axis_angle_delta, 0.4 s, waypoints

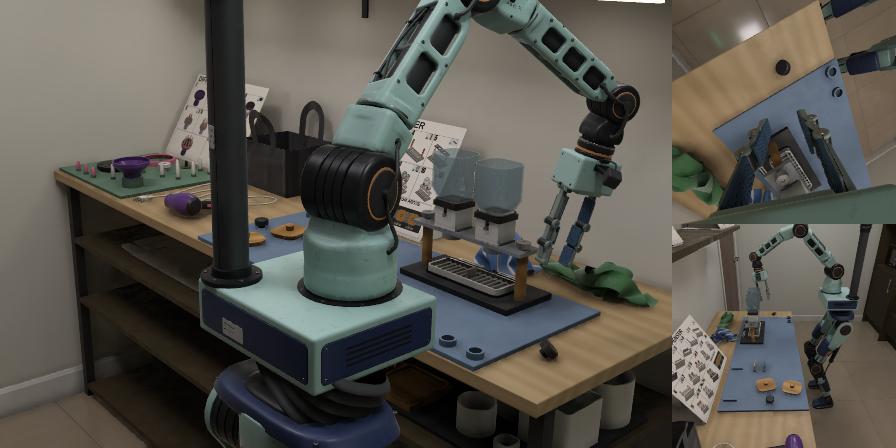R 508 -11 166, -20 16 -97, -95 21 23, 45. Base. Camera -714 -842 669, 62 73 -30, 76 -65 1

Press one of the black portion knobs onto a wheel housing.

position: -2.9 -1.5 -1.3; rotation: -0.35 -0.51 0.79 25.0
base: 0.0 0.0 0.0
